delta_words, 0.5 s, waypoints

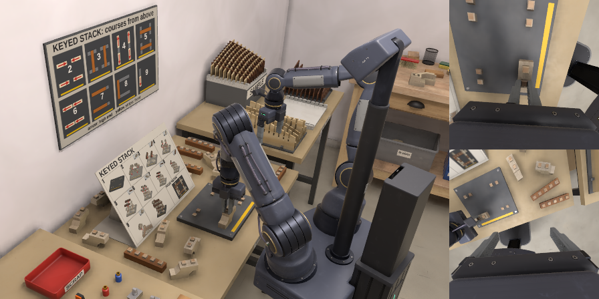R 219 808 1465, 0 100 0, 66 0 75, 110. L 73 1025 1282, 0 100 1, 90 0 -43, 14. Base. Camera 1105, 3 52 86, 100 -6 0

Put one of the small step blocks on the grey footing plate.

R left 1 L down 17 cw 1 close 13 B500500500
